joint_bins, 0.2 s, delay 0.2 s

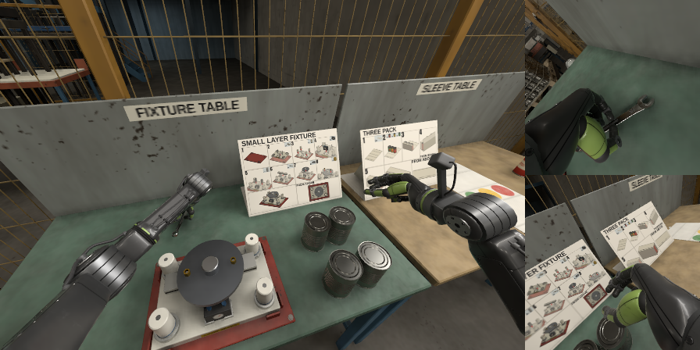R joints 14 52 4 126 41 -68 90, 514 -307 238, 55 60 -57, 74 -68 0, 23, tips 15 28 124, 24 66 126, 6 65 125, -10 41 66, -21 39 59. L joints 55 21 -50 62 13 -108 106, 589 302 15, 1 2 -100, -8 -100 -2, 1, tips 18 -34 106, 19 -57 108, 6 -43 69, -10 -40 61, -21 -39 55. Torso joints 439. Base. Camera 110 -1 583, 80 0 -60, 0 -100 0

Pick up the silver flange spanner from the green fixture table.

128 128 128 128 128 128 128 60 128 128 128 128 128 128 128 128 128 128 128 128 128 128 128 128 128 128 129 128 127 128 0 128 127 128 128 130 127 128 128 127 128 127 127 128 127 127 128 128 128 128
